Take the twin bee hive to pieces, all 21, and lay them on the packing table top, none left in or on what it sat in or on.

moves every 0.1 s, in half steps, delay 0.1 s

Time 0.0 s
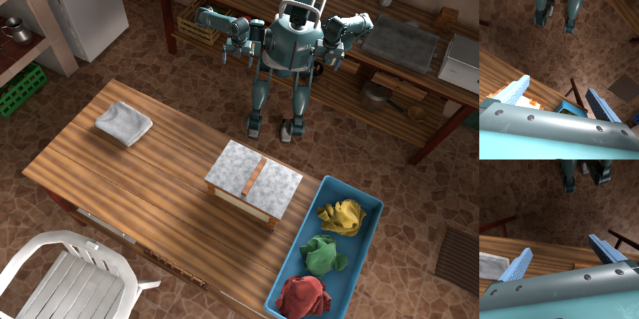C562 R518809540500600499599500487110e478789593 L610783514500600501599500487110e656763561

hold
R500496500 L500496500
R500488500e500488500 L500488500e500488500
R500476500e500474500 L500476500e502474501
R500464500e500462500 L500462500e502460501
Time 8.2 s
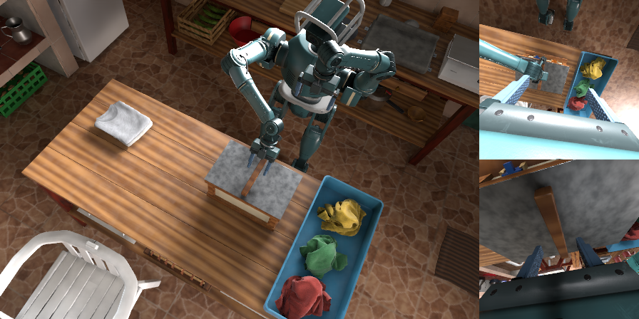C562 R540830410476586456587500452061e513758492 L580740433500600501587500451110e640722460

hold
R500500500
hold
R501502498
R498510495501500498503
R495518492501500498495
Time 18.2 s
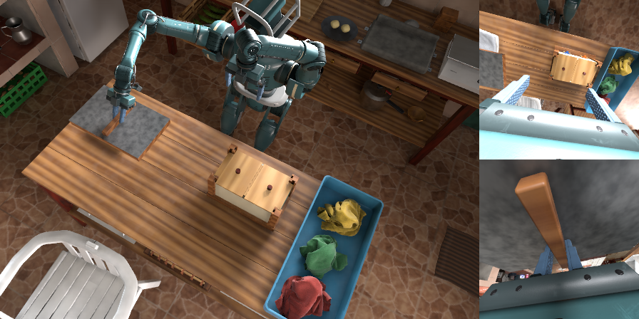C562 R387820463475586456587500451024e415770560 L517741441500600501587500451110e578722469

B516459500
B516459500
B516460501
B515461500
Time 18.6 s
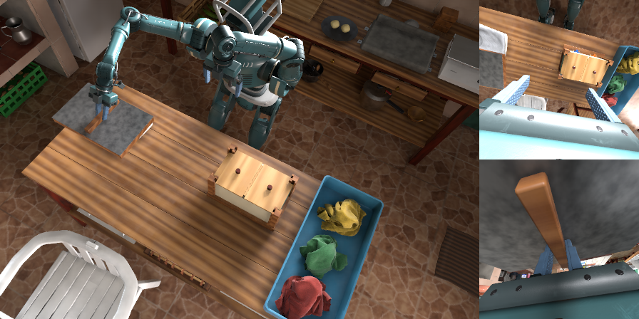C562 R368820465475586456587500451024e397770563 L499741444500600501587500451110e559722471

B515461500
B514463500
B514464500
B513466500
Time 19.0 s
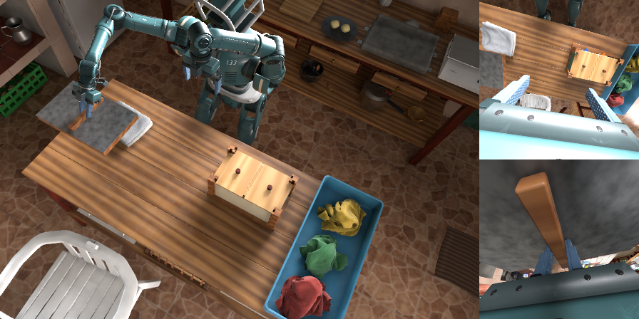C562 R351820468475586456587500451024e379770565 L482740447500600501587500451110e542722474

B513467500
B512469500
B511471500
B510474500
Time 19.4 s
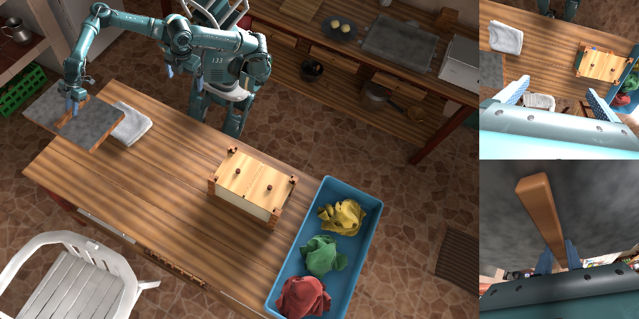C562 R337820470475586456587500451024e365770567 L467741449500600501587500451110e527722476

B509476500
B509478500
B508481500
B507483500
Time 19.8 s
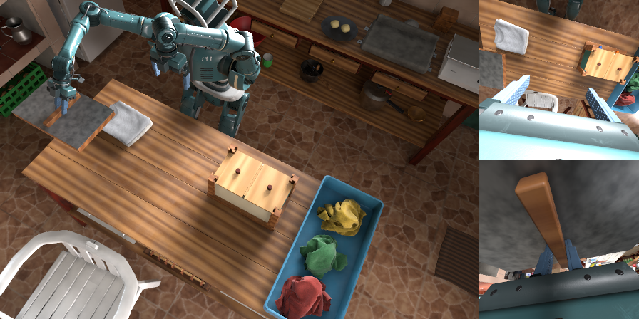C562 R326820471475586456587500451024e354770569 L456741450500600501587500451110e516722477

B505486500
B504489500
B503492500
B502495500
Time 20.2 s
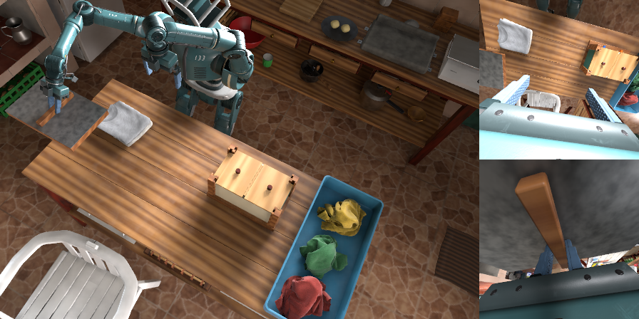C562 R319820472475586456587500451024e347770570 L450741451501600501587500451110e510722478

hold
hold
hold
hold
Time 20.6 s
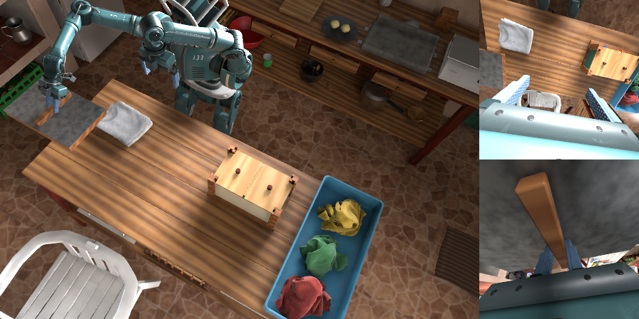C562 R318820472475586456587500451024e346770570 L449741451500600501587500451110e509722479

hold
R505514487
R509534471
R511552459
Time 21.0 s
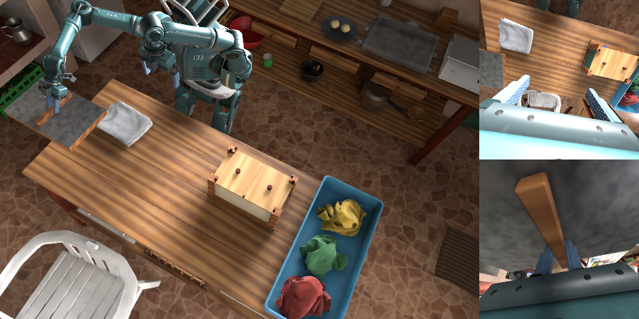C562 R318823471475586456587500451024e346771567 L449740452500600501587500451110e509722479

R512558453
R515562450
R514564446
R515564444
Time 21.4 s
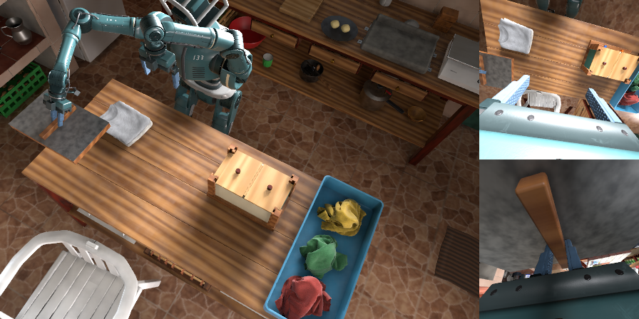C562 R320834462475586456587500451024e346773559 L448740451500600501587500451110e509722479

R513566445
R511568449e515526433
R510572452
R507574460
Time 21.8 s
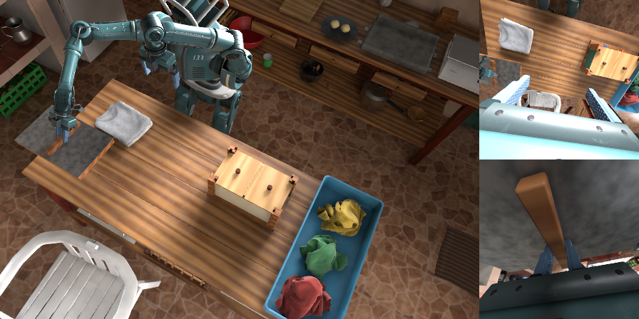C562 R323849450475587456587500451024e348779545 L449741451500600501587500451110e509722479

R506576468
R502570479
R498560489
R496546494
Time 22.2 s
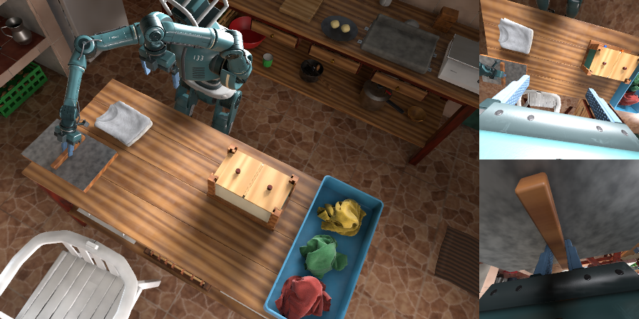C562 R324866443475586456587500451024e351788534 L448741451500600501587500451110e508722479

R497536497
R499518497
hold
hold
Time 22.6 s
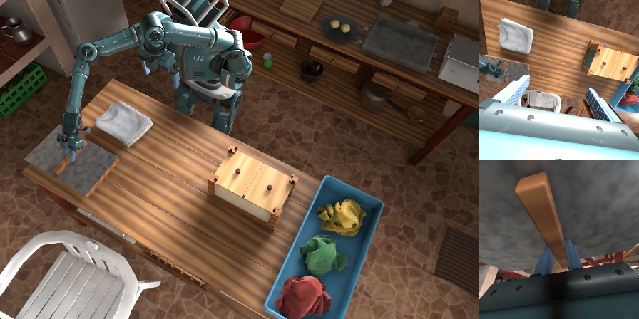C562 R323874442475586456587500451024e353794531 L448741451500600501587500451110e508722479

hold
hold
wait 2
R497494501
hold
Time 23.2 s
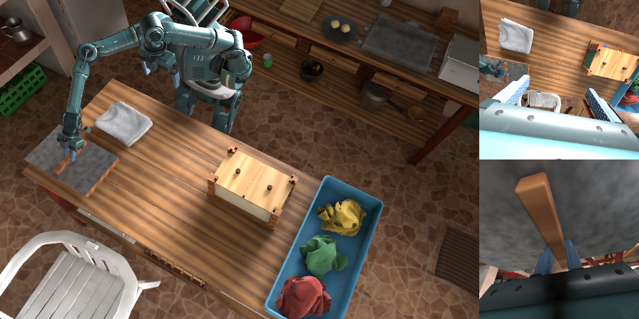C562 R323874442475586456587500451024e353793531 L449741451500600501587500451110e508722479

hold
R502496501
hold
R502498501
R503502499
R503508499
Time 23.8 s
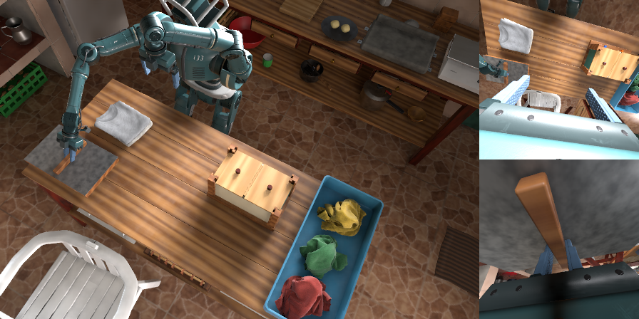C562 R323874442475586456587500451024e353794531 L449741451500600501587500451110e508722479

R503508499
R503508499
R503506499
R503508499498498499500
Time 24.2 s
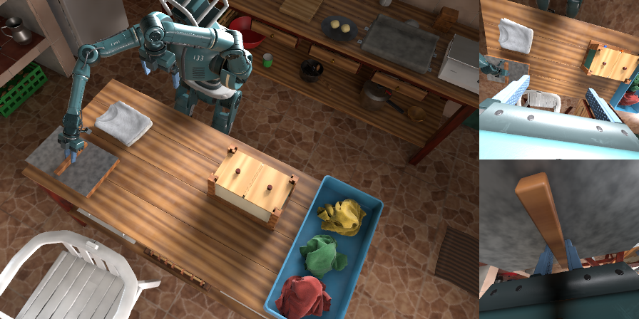C562 R323877442475586456587500451024e354795531 L449741451500600501587500451110e508722479

R500506500
R499506502
R500506500
R503508499
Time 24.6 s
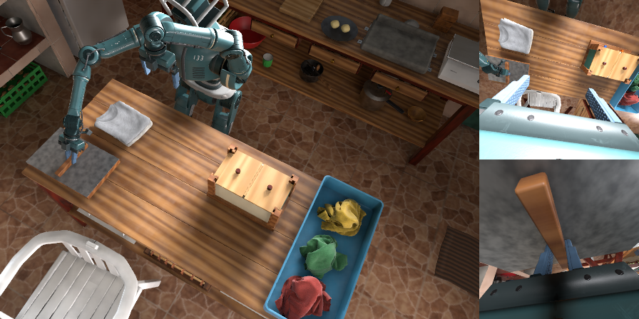C562 R323879442476586455588500452024e354797530 L448741451500600501587500451110e508722479

R503508499
R502510501
R502496501
hold
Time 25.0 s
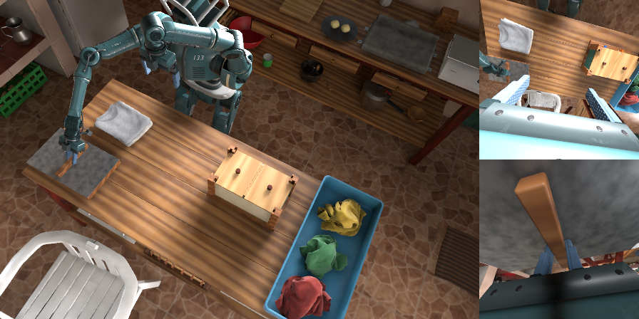C562 R323880441476586456588500452024e354798530 L449740452500600501587500451110e508722479

hold
hold
hold
hold
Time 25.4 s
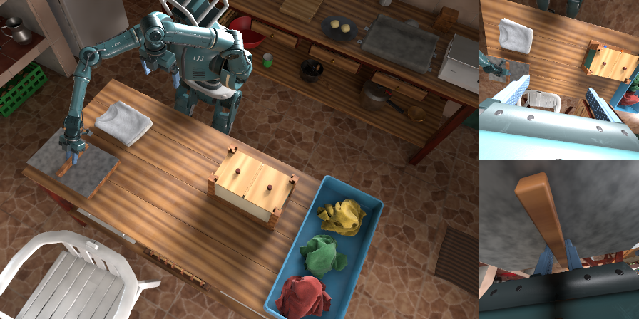C562 R323880441476586455588500452024e354797530 L449740451500600501587500451110e508722479

R499500502500500500526
hold
hold
hold
hold
